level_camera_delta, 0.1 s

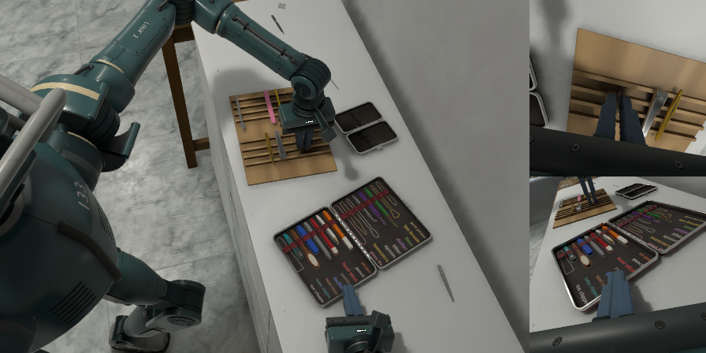R 167 929 322, -4 39 92, 100 -1 5, 0. L 94 927 670, 0 100 1, -98 0 -22, 7. Base. Camera 1747, 1 85 53, 100 -1 0

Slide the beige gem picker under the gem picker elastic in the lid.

R499506499498500500501 L511478492499498500493 B500500500
